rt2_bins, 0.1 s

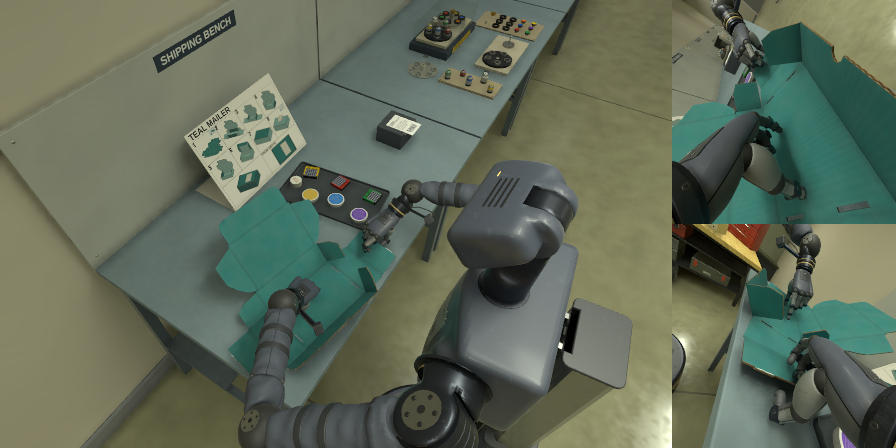R 395 -331 10, 12 26 -96, 42 86 28, 27, tips 16 18 106, 16 76 107, 6 44 74, -10 40 66, -21 39 60. L 492 -55 15, 26 -4 -96, 15 99 0, 62, tips 15 6 124, 16 -100 125, 6 -44 74, -10 -40 66, -21 -39 60. Base. Camera 107 454 1152, 30 -56 -77, -88 -47 -1

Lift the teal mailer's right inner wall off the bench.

0 130 135 128 128 128 128 182 128 128 128 128 128 128 128 128 128 128 128 128 128 128 128 128 128 128 128 128 128 130 128 128 128 128 128 128 128 128 128 128 128 128 128 128 128 128 128 128
